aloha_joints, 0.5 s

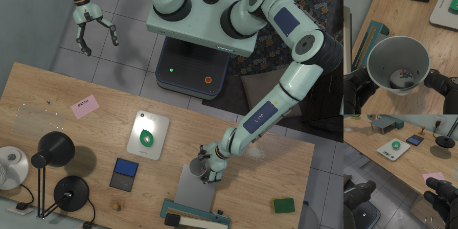R joints 24 -4 -38 142 41 53 -70, 358 -400 234, 61 42 -67, 57 -82 0, 99, tips 0 -62 177, 15 60 178, -15 60 178. L joints 1 39 6 97 -46 26 52, 740 165 180, 44 -16 -88, -82 -47 -33, 66, tips 0 45 177, 15 -43 178, -15 -43 178. Torso joints 479. Camera 696 3 1292, -12 -3 -99, -27 96 1
[0.018, 0.687, 0.112, 1.687, -0.808, 0.456, 0.913, 0.43, 0.000, 0.045, 0.177, 0.015, -0.043, 0.178, -0.015, -0.043, 0.178, 0.418, -0.062, -0.658, 2.483, 0.721, 0.927, -1.215, 0.65, 0.000, -0.062, 0.177, 0.015, 0.060, 0.178, -0.015, 0.060, 0.178, 0.479]

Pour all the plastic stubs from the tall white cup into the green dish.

[-0.281, 0.828, -0.042, 1.638, -1.049, 0.486, 0.977, 0.34, 0.000, 0.032, 0.174, 0.015, -0.034, 0.177, -0.015, -0.033, 0.177, 0.419, -0.056, -0.660, 2.484, 0.725, 0.930, -1.224, 0.65, 0.000, -0.062, 0.177, 0.015, 0.061, 0.178, -0.015, 0.060, 0.178, 0.481]
